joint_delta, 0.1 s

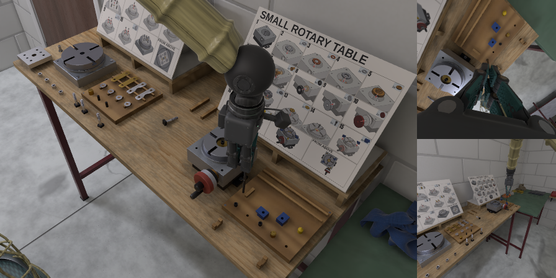R joints 135 5 -48 98 -142 52 6, 632 -651 1040, 0 0 -100, -96 -30 0, 5. Torso joints 654. Base. Camera 181 -946 1650, 53 45 -71, 65 -76 0

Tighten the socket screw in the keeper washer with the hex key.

R506495505501491502427495 T502
